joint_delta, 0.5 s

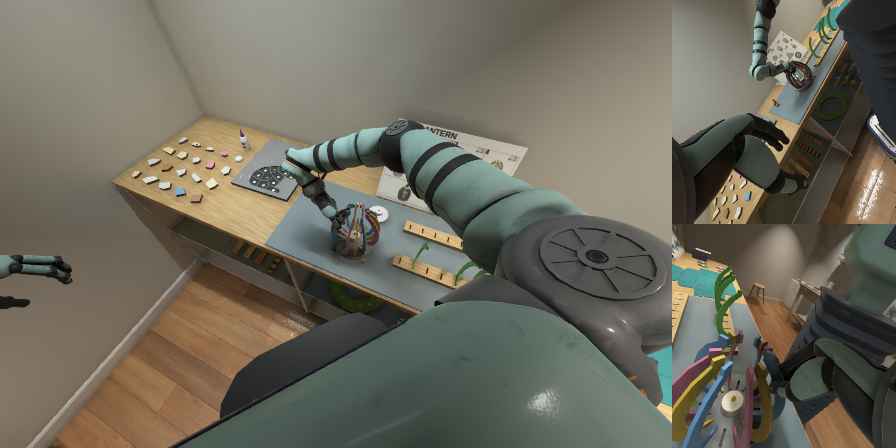R joints 75 29 -98 58 -114 130 8, 408 -208 165, -10 -39 -91, -99 11 6, 1, tips 13 33 105, 18 46 106, 3 47 105. L joints 18 85 -15 104 141 -83 -31, 383 367 334, 0 -2 -100, -34 94 -2, 46, tips 12 -10 104, 18 -69 106, 3 -69 106. Torso joints 448. Base. Head -25 55. Camera 59 -28 709, 52 -24 -82, -42 -91 0

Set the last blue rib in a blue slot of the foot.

R495492498488499496497499t500504499i500498499m500499500 L500500500500500500500501t500500500i500500500m500500500
